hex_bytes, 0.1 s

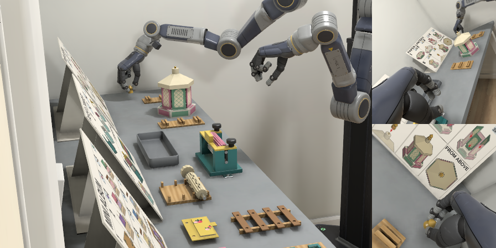R -235 582 2311, 0 100 0, -91 0 -41, 7, tips 16 35 124, 23 59 125, 7 55 125, -9 40 59, -21 40 53. L 208 420 1722, -29 94 18, 81 34 -48, 16, tips 15 -31 125, 23 -63 126, 7 -62 125, -10 -40 66, -21 -39 59. Base. Camera 630, -1 30 95, 100 4 0

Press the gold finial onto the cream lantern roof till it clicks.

80D7F57F5800800800FFF8008008008008008008008008007F480B7F97FB8097F2800800800800800800D42800800800800800800800800800800800800800800800800800800
